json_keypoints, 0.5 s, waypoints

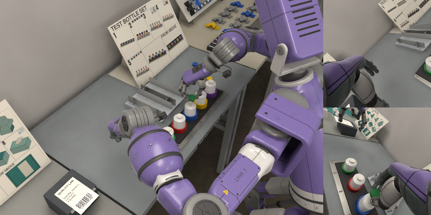R 408 17 132, 0 0 -100, 82 57 0, 19, tips 14 28 124, 24 62 125, 6 63 125, -10 43 56. L 451 345 152, 0 1 -100, -96 27 0, 80, tips 15 1 124, 24 -94 126, 6 -94 125, -10 -40 66. Base. Camera -17 792 922, 42 -58 -70, -81 -58 -1
{"right": {"points": [407.4, 17.8, 251.6, 391.7, 6.2, 131.6, 424.0, 28.6, 131.6], "thumb": [14.4, 28.3, 124.0], "index": [23.8, 62.0, 125.5], "middle": [5.9, 63.3, 124.8], "ring": [-9.9, 43.0, 55.7]}, "left": {"points": [450.7, 344.8, 272.0, 402.6, 358.7, 152.1, 498.5, 332.2, 151.9], "thumb": [15.2, 0.6, 124.2], "index": [24.0, -93.7, 125.7], "middle": [6.1, -94.2, 125.4], "ring": [-9.9, -39.8, 65.7]}, "base": [0.0, 0.0, 0.000]}

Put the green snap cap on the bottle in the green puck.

{"right": {"points": [410.7, 137.3, 252.4, 401.5, 130.1, 132.3, 421.8, 144.2, 132.5], "thumb": [16.7, 46.2, 118.7], "index": [22.1, 52.7, 122.5], "middle": [5.5, 55.9, 122.2]}, "left": {"points": [450.6, 345.3, 271.8, 402.7, 358.9, 151.9, 498.2, 332.5, 151.7], "thumb": [15.2, 0.5, 124.3], "index": [23.9, -93.0, 125.6], "middle": [6.1, -94.4, 125.4], "ring": [-9.9, -39.8, 65.8]}, "base": [-0.2, 0.1, 0.000]}
